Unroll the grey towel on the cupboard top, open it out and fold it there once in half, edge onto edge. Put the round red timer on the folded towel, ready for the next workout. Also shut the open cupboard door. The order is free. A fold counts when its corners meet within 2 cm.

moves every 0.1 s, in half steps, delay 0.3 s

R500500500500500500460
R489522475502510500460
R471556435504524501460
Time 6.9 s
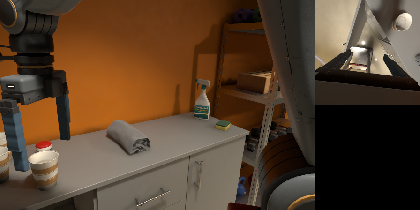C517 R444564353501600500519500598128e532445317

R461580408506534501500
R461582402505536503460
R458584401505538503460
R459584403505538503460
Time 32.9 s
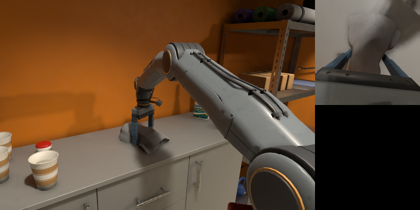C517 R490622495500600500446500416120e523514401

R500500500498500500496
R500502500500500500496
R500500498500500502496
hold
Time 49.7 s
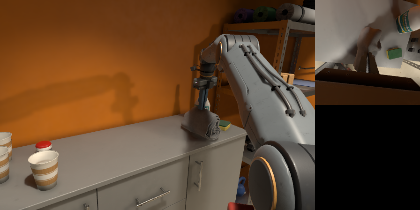C517 R567587521499599516582491556007e562508405

hold
hold
hold
hold
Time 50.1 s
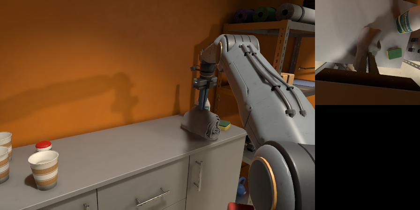C517 R567587521499599516582491556007e562508405

hold
hold
hold
hold
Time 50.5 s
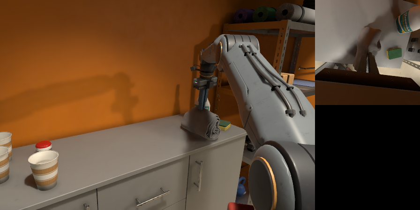C517 R567587521499599516582491556007e562508405

hold
hold
hold
hold
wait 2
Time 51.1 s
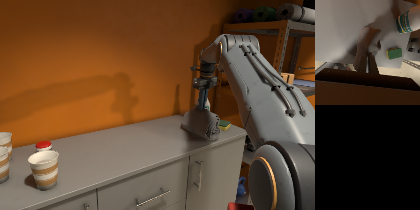C517 R567587521499599516582491556007e562508405

hold
hold
hold
hold
hold
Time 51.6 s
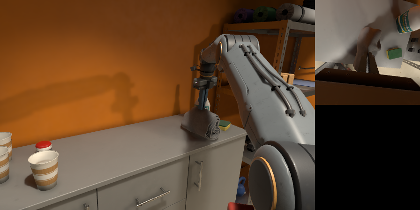C517 R567587521499599516582491556007e562508405

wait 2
R467492480500500498500
R436488460497500496500
R419484450497500494500
R427496455495502495500
R447520467
R474548485498500498500
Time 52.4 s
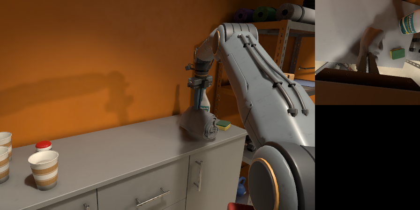C517 R558586516501599515582490556007e558501401

R506558503
R524550517
R540540525
R544530530
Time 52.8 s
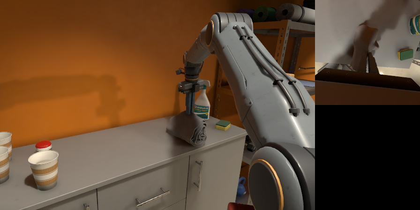C517 R549592511504599513582489556007e552495398

R547526532
R544530530
R542532527
R533534524
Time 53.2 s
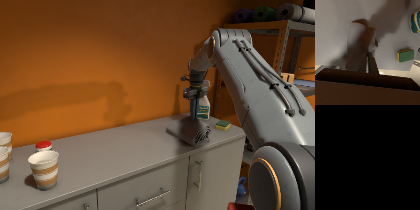C517 R557600516503599513582490556007e555504403

R516538512
R496540499
R480536489
R476536485
